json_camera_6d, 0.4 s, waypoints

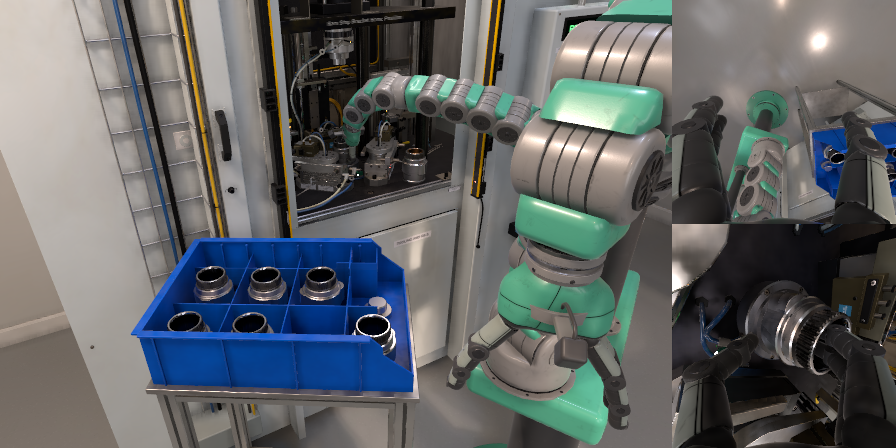R 34 -262 1715, -16 47 87, -29 -86 41, 55, tips 0 -37 146, 12 35 147, -12 35 147. L 198 167 467, 4 88 47, -96 -10 27, 126, tips 0 75 145, 12 -74 147, -12 -74 147. Camera 667, -4 -88 -47
{"right": {"position": [0.034, -0.262, 1.715], "rotation": [-0.944, 0.187, -0.273, -0.291, -0.863, 0.413], "gripper": 0.055, "thumb": [0.000, -0.037, 0.146], "index": [0.012, 0.035, 0.147], "middle": [-0.012, 0.035, 0.147]}, "left": {"position": [0.198, 0.167, 0.467], "rotation": [-0.281, 0.463, -0.841, -0.959, -0.099, 0.266], "gripper": 0.126, "thumb": [0.000, 0.075, 0.145], "index": [0.012, -0.074, 0.147], "middle": [-0.012, -0.074, 0.147]}}

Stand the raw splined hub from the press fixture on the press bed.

{"right": {"position": [0.035, -0.261, 1.716], "rotation": [-0.944, 0.189, -0.272, -0.291, -0.863, 0.413], "gripper": 0.046, "thumb": [0.000, -0.032, 0.146], "index": [0.012, 0.030, 0.147], "middle": [-0.012, 0.030, 0.147]}, "left": {"position": [0.198, 0.167, 0.467], "rotation": [-0.281, 0.463, -0.841, -0.959, -0.099, 0.266], "gripper": 0.126, "thumb": [0.000, 0.075, 0.145], "index": [0.012, -0.074, 0.147], "middle": [-0.012, -0.074, 0.147]}}
